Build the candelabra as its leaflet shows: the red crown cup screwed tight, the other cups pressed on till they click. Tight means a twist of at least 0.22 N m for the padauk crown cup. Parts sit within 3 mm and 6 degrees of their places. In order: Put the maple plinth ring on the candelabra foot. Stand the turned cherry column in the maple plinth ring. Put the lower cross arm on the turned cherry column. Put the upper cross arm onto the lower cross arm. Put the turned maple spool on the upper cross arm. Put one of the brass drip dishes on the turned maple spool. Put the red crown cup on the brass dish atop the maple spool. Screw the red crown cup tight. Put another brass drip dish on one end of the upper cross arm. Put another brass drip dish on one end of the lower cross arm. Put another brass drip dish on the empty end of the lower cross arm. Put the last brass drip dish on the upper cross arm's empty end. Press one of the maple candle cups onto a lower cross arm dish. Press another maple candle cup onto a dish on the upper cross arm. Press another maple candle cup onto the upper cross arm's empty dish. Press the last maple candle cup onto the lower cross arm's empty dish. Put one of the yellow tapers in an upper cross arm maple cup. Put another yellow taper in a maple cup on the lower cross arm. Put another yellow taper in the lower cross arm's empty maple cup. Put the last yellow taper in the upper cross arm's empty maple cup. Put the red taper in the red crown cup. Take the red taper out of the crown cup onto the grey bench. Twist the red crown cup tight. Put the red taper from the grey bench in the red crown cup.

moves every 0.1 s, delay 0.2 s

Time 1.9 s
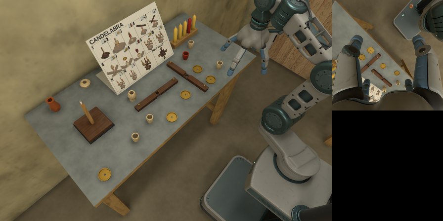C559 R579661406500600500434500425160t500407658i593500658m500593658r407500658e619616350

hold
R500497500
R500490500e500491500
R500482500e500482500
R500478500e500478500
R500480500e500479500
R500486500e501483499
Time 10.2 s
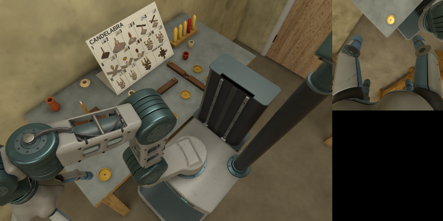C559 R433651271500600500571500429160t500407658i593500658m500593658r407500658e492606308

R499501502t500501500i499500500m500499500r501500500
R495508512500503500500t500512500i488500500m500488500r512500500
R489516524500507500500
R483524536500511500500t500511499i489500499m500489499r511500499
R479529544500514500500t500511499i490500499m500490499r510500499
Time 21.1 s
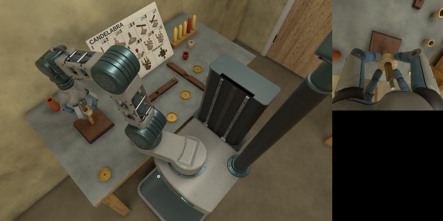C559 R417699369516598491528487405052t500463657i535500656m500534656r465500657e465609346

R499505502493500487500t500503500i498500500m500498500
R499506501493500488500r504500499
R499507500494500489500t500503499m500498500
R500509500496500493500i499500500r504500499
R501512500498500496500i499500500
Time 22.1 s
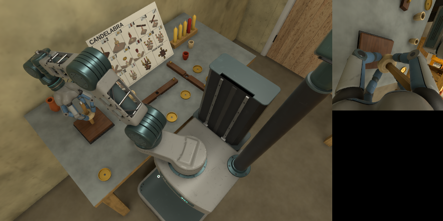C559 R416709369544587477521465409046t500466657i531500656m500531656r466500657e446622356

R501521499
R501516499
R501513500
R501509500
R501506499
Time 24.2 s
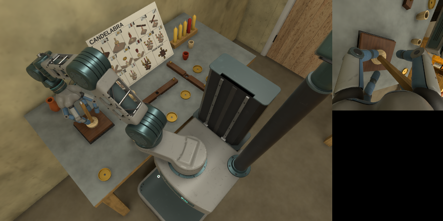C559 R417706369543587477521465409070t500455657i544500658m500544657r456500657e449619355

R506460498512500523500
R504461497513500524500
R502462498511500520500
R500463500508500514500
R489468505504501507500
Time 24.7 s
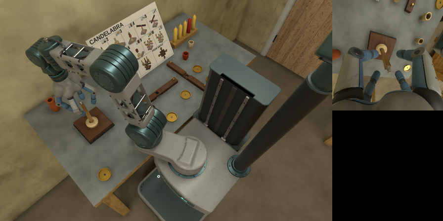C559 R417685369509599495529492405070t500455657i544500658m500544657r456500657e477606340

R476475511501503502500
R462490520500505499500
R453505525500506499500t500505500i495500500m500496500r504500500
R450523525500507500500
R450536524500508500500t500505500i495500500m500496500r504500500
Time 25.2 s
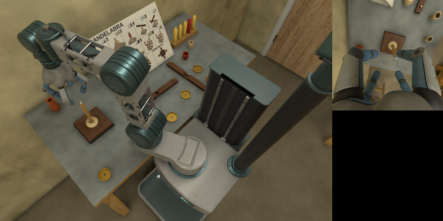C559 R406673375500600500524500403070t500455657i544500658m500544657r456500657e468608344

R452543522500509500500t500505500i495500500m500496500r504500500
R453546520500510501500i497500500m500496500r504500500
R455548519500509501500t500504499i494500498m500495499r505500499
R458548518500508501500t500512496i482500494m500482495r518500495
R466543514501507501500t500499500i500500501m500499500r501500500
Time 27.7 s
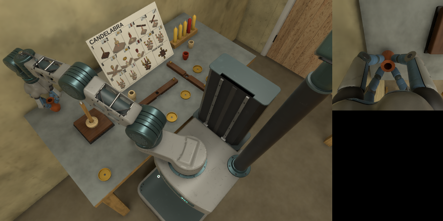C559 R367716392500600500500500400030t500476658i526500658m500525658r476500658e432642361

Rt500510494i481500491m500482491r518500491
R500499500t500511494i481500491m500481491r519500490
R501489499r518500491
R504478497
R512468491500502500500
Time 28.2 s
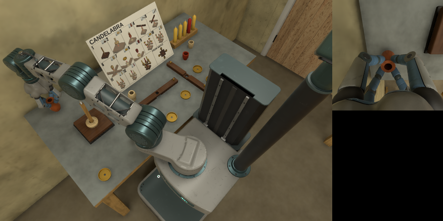C559 R367716392500600500500500400027t500478657i524500657m500524657r478500657e432641361

R522462483500504500500
R529456477500505500500
R534453473500506499500
R536452473500507499500
R538452473499507499500
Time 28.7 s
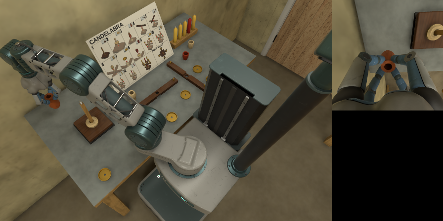C559 R377697384499600500494500400027t500478656i524500657m500524657r478500657e444622352

R539453474499506499500
R541454475499506499500
R544458476500506499500
R546462479500505499500
R542473483499504498500
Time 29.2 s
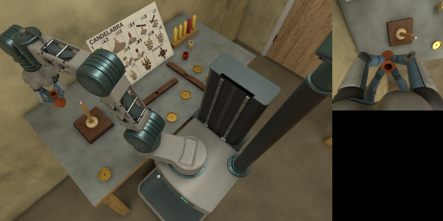C559 R397672370499600500482500402027t500478656i524500657m500524657r478500657e467608339

R535483489
R520493494
hold
hold
R500500500
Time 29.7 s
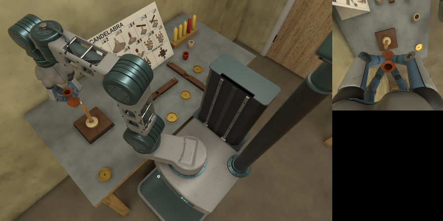C559 R414662364499600500477500403027t500478656i524500657m500524657r478500657e479606333

R500499501
R500500505e503500516
R503502508e506500528
R507502511e504499526
R507501509499501501500e499499518
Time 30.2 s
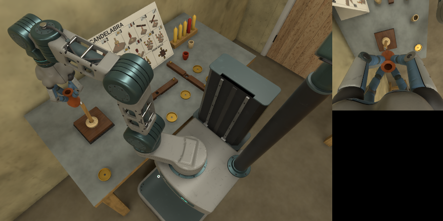C559 R414662365501600500478500403027t500478656i524500657m500524657r478500657e481606339

R503505504e500499509
R503510503e503499503
R503512503
R502515502499500501500
R501518501
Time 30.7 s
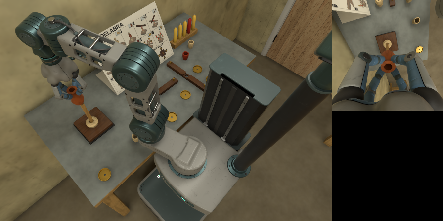C559 R417665369500600499477499403027t500478656i524500657m500524657r478500657e483605343

R501514501
R501506500t500509496i482501491m501482491r518501491
Ri482501491m501482491r518501491
Ri482501492m501482491r518501491
R500500500i482501492m501482491r518501491
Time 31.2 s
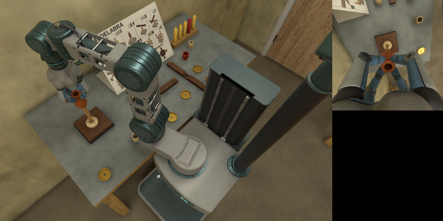C559 R417671369500600498477498403027t500478656i524500657m500524657r478500657e484605343

R500507500i482501492m501482491r518501491
R500517500i482501492m501482491r518501491
R500528500i482501491m501482491r518501491
R500535500i482501491m501482491r518501491
R500540499i482501491m501482491r518501491
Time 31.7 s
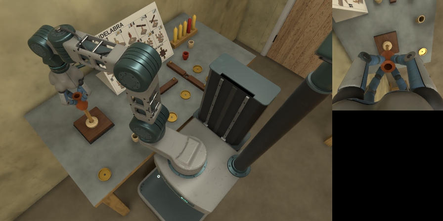C559 R417678369500600498477498403026t500478656i524500657m500523657r478500657e484605343

R500541500i482501492m501482491r518501491
R500540500i482501492m501482491r518501491
R500536500i482501492m501482491r518501491
R500530499i482501492m501482492r518501491
R501522499i483501492m501483492r517501491
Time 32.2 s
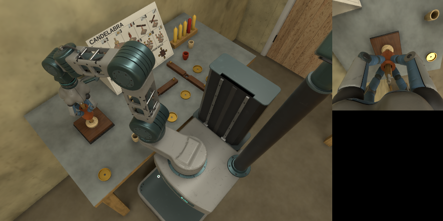C559 R417699369500600498477498403026t500478656i524500657m500523657r478500657e479606345

R500513500t500504498i492501496m500492496r508501496
R500505500t500499500i501500500m500501500r499500500
Rt500498500i502500500m500502500r498500500
Rt500496500i504500500m500504500r496500500
Rt500488500i512500500m500512500r486500500
Rt500488500
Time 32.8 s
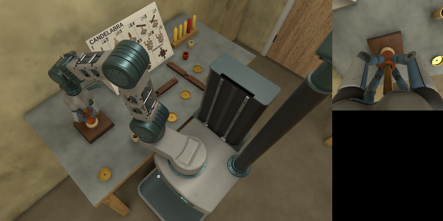C559 R417706369500600498477498403031t500476657i526500657m500526657r476500657e476606346

Rt500492501i507500500m500508500r491500500
hold
hold
hold
R500491500501500500500
R500478500
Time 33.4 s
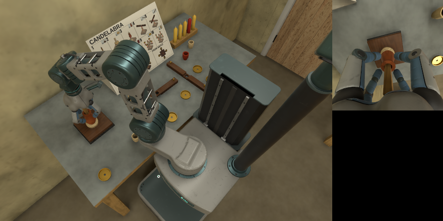C559 R417706369500600499477498403054t500464658i536500657m500537657r464500657e476606346

R500464499
R500454500501500499500
R500453500
R501460499
R507471503499501500500
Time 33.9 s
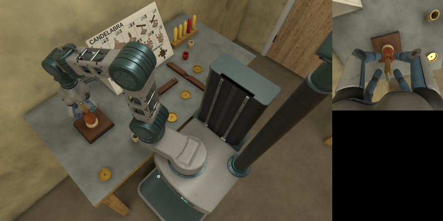C559 R417689369500600500477500403054t500464658i536500657m500537657r464500657e483605343

R518480509499503500500
R532486518500507499500
R544489524500510499500
R552492528500513500500
R555494531500515500500
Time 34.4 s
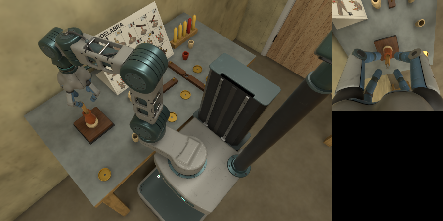C559 R427676374500600500470500405054t500464658i536500657m500537657r464500657e493605342

R555497532500516499500
R553501533500516499500
R552505534500517499500
R551509536500518499500t500499500i501500500m500501500r499500500
R549514537500519499500t500496500i504500500m500504500r496500500
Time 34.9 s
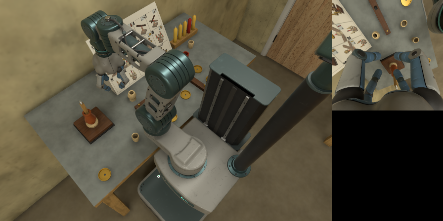C559 R455675391499600500445500417054t500464658i536500657m500537657r464500657e506607339

R546519538500519499500
R544523538500519499500
R543527538500519499500
R543529537501519500500
R544529536501519500500
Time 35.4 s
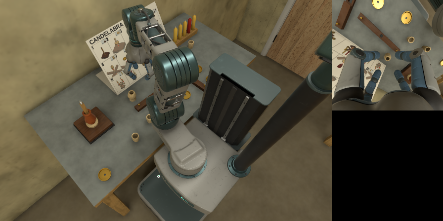C559 R480684411500600499420499441061t500460658i540500657m500540657r460500657e507606347

R545530533501518499500
R547531530501518499500
R547532528501517499500
R548532526501516500500
R547532526501514500500
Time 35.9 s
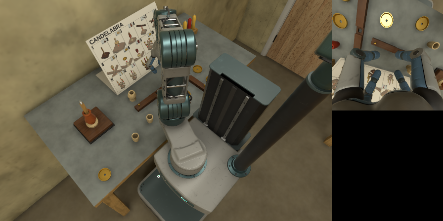C559 R504700429500600499404499471062t500460658i540500657m500541657r460500657e510605366

R546532525502513499500
R540529522501510499500
R533524518501508499500
R521515512501505500500
R509507505
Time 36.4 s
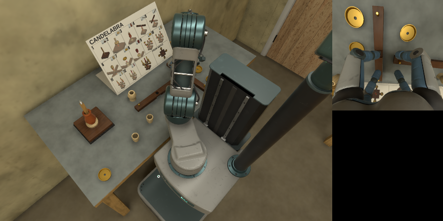C559 R528716441500600499400500493062t500460658i540500657m500541657r460500657e520610385

hold
hold
R499501501
R498507502
R498514503
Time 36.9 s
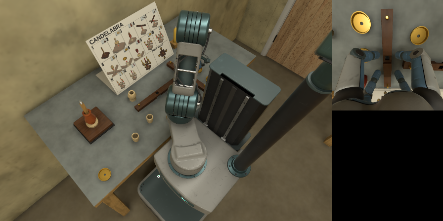C559 R532719443500600500400500496062t500460658i540500657m500541657r460500657e522610387

R499519502
R499521500
R499519499
R500514500t500505500i496500500m500496500r505500500
R500507500
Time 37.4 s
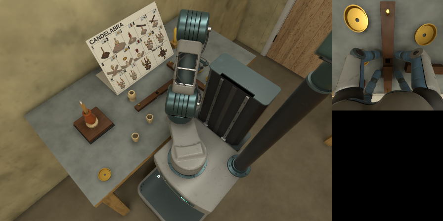C559 R531728444500600499400500496062t500460658i540500657m500541657r460500657e522614393

Rt500505500i496500500m500496500r505500500
R500500500t500505500i496500500m500496500r505500500
Rt500505500i496500500m500496500r505500500
Rt500506500i496500500m500496500r505500500
Rt500501500i499500500m500496500r505500500
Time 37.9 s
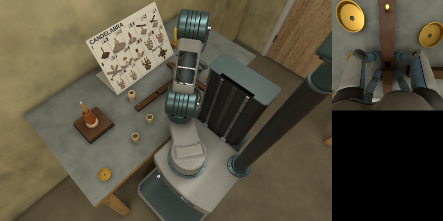C559 R531731444500600500400500496050t500467658i535500657m500536657r466500657e522614395

Rt500504498i495500498m500495498r506500498
Rt500512495i483500494m500483494r516500493
Rt500519492i472500488m500473488r526500487
Rt500519491i470500486m500471486r528500485
hold
R500498500r527500486
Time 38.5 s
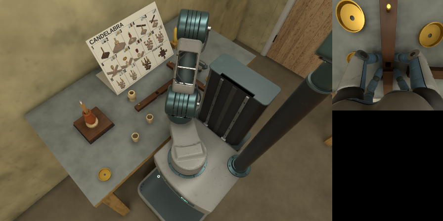C559 R531731444500600500400500496041t500471656i532500657m500532657r471500656e522614395

R499490499
R497480498500498500500
R487473493500495500500
R475470488500492500500e487487471
R464467482500489500500e483486464
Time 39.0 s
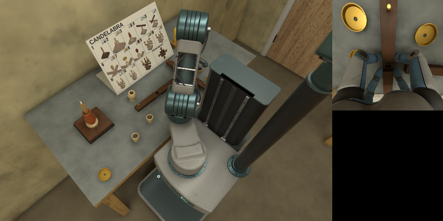C559 R529724443500600500400500493041t500472656i532500657m500532657r471500656e520611389

R459464478500486500500e481488459
R455463476500484500500e481490458
R453463475499483500500e484494459
R454464474499481500500e487496462
R454465473499480500500e490499465
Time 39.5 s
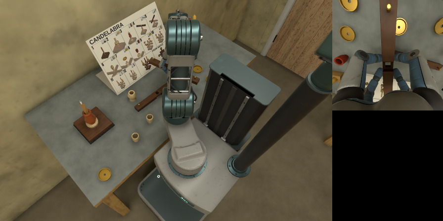C559 R507705432500600501405500468041t500472656i532500657m500532657r471500656e511606368

R453466472499479500500
R453468471499479500500
R453470470499479500500
R452472468499478500500
R451475466499477501500t500517493m501472486r526501487
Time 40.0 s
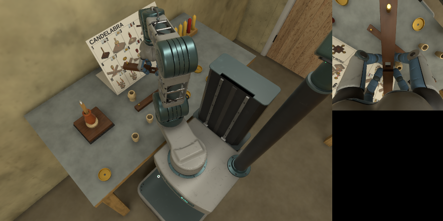C559 R483687416501600501424501435041t500472656i532500657m500532657r471500656e508606350

R451478465499478501500
R451480465499478500500
R449482464499478500500
R449484464500479500500
R449486464500480500500i471501485m501472486r526501487
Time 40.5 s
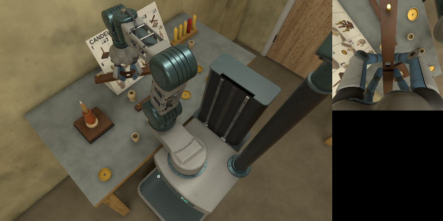C559 R457676398500600500456500410041t500472656i532500657m500532657r471500656e505606344

R448489464499481500500i471501485m501472486r526501487
R448492465499482501500i471501485m501472486r526501487
R449498465499484501500i471501486m501472486r526501487
R452504465500486501500i471501486m501472486r526501487
R461511471500489501500i471501486m502472486r526501487
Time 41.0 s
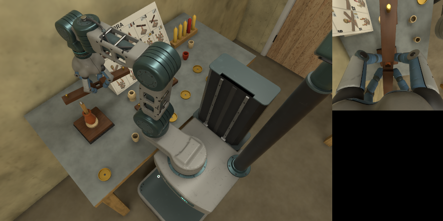C559 R430671378501600500488500401041t500472656i532500657m500532656r471500656e493605344

R473515479500492501500t500516493i471501486m502472486r526501487
R486510490500496501500i471501486m502472486r526501487
Ri471501486m502472486r526501487
Ri471501486m502472486r526501487
Ri471501486m502472486r526501487
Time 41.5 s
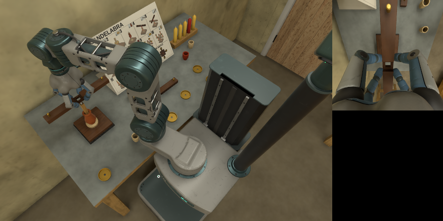C559 R417676369500600500501500400041t500471656i532500657m500531656r471500656e484605344

R500501501i471501486m502472486r526501487
R500506500i471501486m502472486r526501487
R500510500i471501486m502472486r526501487
R500513500i471501486m502472486r526501487
R500514500i471501485m502472486r526501487
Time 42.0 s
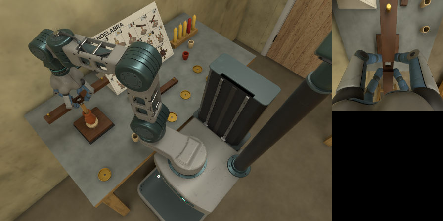C559 R417678369500600500501500400041t500471656i532500657m500531656r471500656e484605344

R500514500i471501485m502472486r526501487
R500512500i471501485m502472486r526501487
R501507500i471501485m502472486r526501487
Ri471501486m502472486r526501487
R500500500i471501486m502472486r526501487
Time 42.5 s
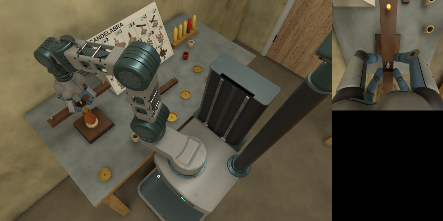C559 R417685369500600500501500400041t500471656i531500656m500531656r471500656e483605344

Ri471501485m502472485r526501487
R500501500i471501485m502472485r526501487
R500510500i471501485m502472486r526501487
R500521500i471501485m502472486r526501487
R500528500i471501485m502472486r526501487
R500530499i471501485m502472486r526501487
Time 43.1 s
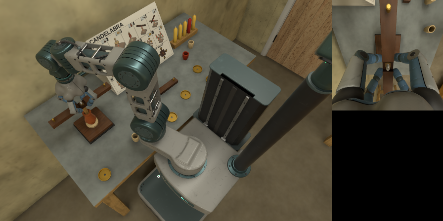C559 R417689369500600500501500400041t500471656i531500656m500531656r471500656e482606345

R500525499i471501485m502472486r526501487
R500518500t500512495i478501490m502478490r520501491
R500509500t500504498i492500497m501492497r507500497
Rt500499500i501500500m500501500r499500500
Rt500497500i503500500m500503500r497500500
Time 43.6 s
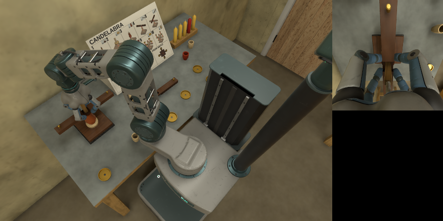C559 R417701369500600500501500400042t500471656i532500657m500532656r471500656e479606346

Rt500495500i505500500m500505500r495500500
Rt500493500i506500500m500506500r493500500
Rt500493501i506500501m500506501r493500501
Rt500496501i502500501m500502501r496500501
hold
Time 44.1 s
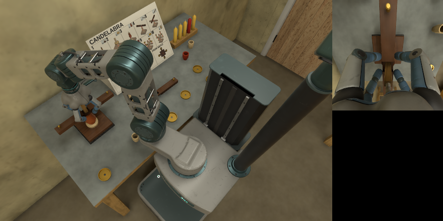C559 R417701369500600500501500400057t500463657i539500657m500539657r463500657e479606346

Rm500499500
R500498500i499500500
R500486500
R500472500
R500460500
R501455500
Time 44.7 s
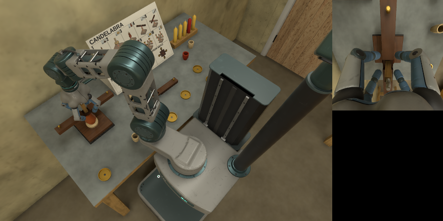C559 R417695369500600500501500400058t500461657i539500658m500539657r461500658e481606345

R504463502499502499500
R509474506499506499500
R521483517500515500500
R534487526500524500500
R544490533500533499500
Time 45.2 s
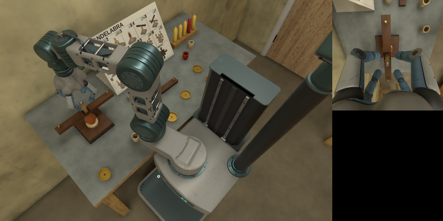C559 R421678372500600500490500401058t500461657i539500658m500539657r461500658e488605343

R546492536500538499500e523501500
R545496534500541499500
R544499533500542500500
R540504530500542500500
R537508529500541499500t500498500i502500500m500502500r498500500
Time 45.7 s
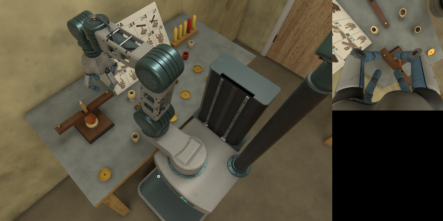C559 R445674390499600500428500430058t500461657i539500658m500539657r461500658e499606342

R535514528500541499500
R533519526500541499500
R531521524500541499500
R530522524500542500500
R530524522501542500500
